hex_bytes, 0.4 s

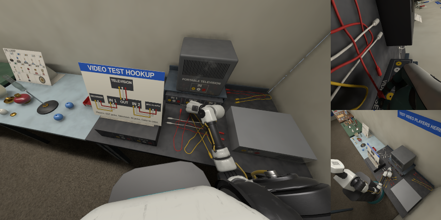R 179 615 473, 14 74 65, -98 0 21, 0, tips 15 36 124, 16 56 126, 6 44 64, -10 41 57, -22 42 51. Base. Head -9 52. Camera 661, 0 80 60, 100 0 0

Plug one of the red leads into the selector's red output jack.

79C68B81D7D88047D6FFF80080080080080080080180E7FB7F480E7F3800800800800800800800800
